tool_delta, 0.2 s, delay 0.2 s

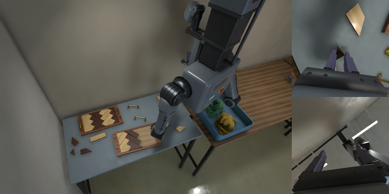R 370 748 1132, -21 -98 4, -69 12 -72, 94. L 212 1252 958, 0 100 0, -98 0 -22, 26. Camera 1305, 3 75 66, 100 -4 0

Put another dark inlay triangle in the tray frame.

R500500500500500500500 L524544497499500467497
